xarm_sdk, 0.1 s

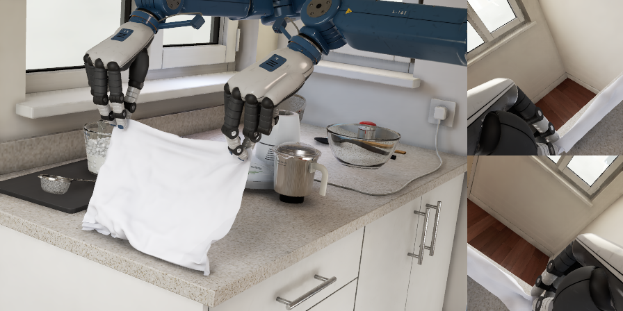R 573 -715 221, 1 0 -100, 100 0 1, 0, tips 22 57 177, 34 74 178, 9 71 178, -15 61 80, -31 59 72. L 575 -412 221, -4 -17 -98, -97 26 -1, 0, tips 21 -54 177, 34 -71 178, 9 -71 179, -14 -61 80, -31 -59 72. Camera 1674 309 532, -81 -54 -24, -57 82 8
right.set_servo_cartesian([573.4, -714.7, 221.0, 179.6, 0.1, 89.8])
right.set_gripper_position(0)
right.move_thumb(21.9, 56.5, 176.9)
right.move_index(34.2, 73.5, 178.5)
right.move_middle(9.2, 70.8, 178.3)
right.move_ring(-14.6, 60.6, 79.6)
right.move_little(-31.2, 59.3, 72.2)
left.set_servo_cartesian([575.5, -411.7, 221.2, -179.6, -10.0, -104.8])
left.set_gripper_position(0)
left.move_thumb(21.4, -54.3, 177.3)
left.move_index(33.6, -70.8, 178.3)
left.move_middle(8.8, -71.0, 178.7)
left.move_ring(-14.2, -61.4, 79.5)
left.move_little(-30.9, -59.1, 72.2)

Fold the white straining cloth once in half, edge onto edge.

right.set_servo_cartesian([540.7, -714.8, 198.4, 180.1, 0.0, 90.0])
right.move_thumb(22.1, 66.2, 174.2)
right.move_index(32.8, 68.5, 176.6)
right.move_middle(8.6, 65.5, 175.7)
right.move_ring(-14.2, 60.4, 79.9)
right.move_little(-30.4, 58.9, 72.0)
left.set_servo_cartesian([542.0, -412.8, 199.9, -180.4, -9.8, -105.7])
left.move_thumb(21.7, -65.3, 173.3)
left.move_index(32.0, -65.5, 176.4)
left.move_middle(8.2, -64.6, 175.6)
left.move_ring(-14.4, -61.8, 79.2)
left.move_little(-30.3, -59.1, 72.2)
